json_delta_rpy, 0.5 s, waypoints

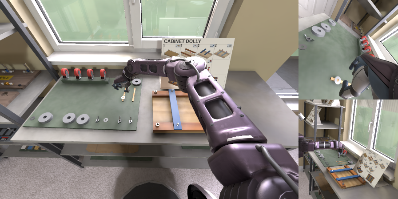R 631 5 75, -1 1 -100, 58 82 0, 21, tips 13 16 90, 14 63 91, 5 36 62, -8 34 55, -18 32 50. Base. Head -15 49. Camera 127 -21 556, 63 -17 -75, -26 -97 0

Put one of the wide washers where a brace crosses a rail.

{"arm": {"position": {"x": 3.3, "y": 3.6, "z": -0.9}, "rotation": {"roll": 0.0, "pitch": -0.3, "yaw": -0.3}, "grip": 0.27, "thumb": {"thumb_x": -0.1, "thumb_y": -0.9, "thumb_z": 0.1}, "index": {"index_x": -0.6, "index_y": 0.6, "index_z": 0.1}, "middle": {"middle_x": 0.0, "middle_y": 0.0, "middle_z": 0.2}, "ring": {"ring_x": 0.0, "ring_y": 0.0, "ring_z": 0.2}, "little": {"little_x": 0.1, "little_y": 0.0, "little_z": 0.2}}, "base": {"forward": 0.0, "left": -0.2, "turn_left": 0.0}, "head": {"pan": 0.1, "tilt": 0.0}}
